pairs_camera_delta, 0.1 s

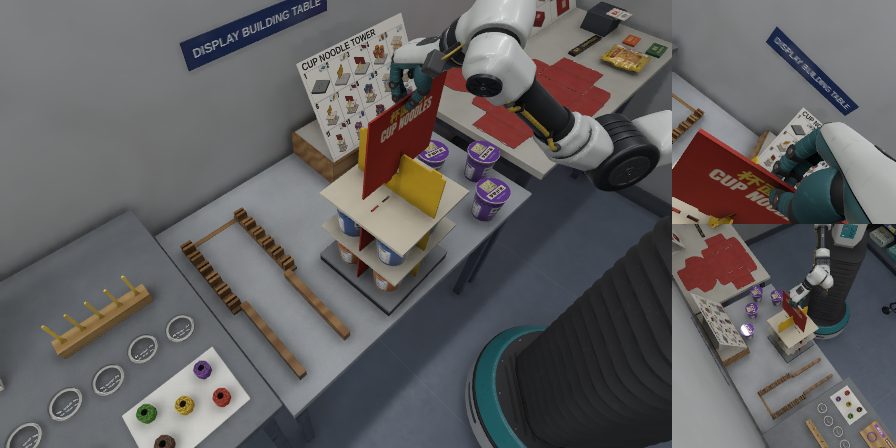R 124 -216 713, -2 52 86, -68 -64 37, 0, tips 15 39 124, 24 52 125, 6 53 125, -10 43 56, -22 42 51. Base. Camera 975, 0 -60 -80

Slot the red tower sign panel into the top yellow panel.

position x=+1 y=+2 z=+1 grip=+1 thumb thumb_x=+1 thumb_y=+15 thumb_z=-5 index index_x=-2 index_y=-8 index_z=-3 middle middle_x=+0 middle_y=-7 middle_z=-4 ring ring_x=+0 ring_y=-1 ring_z=+1 little little_x=+1 little_y=+0 little_z=+0 | base forward=+0 left=+0 turn_left=+0.0
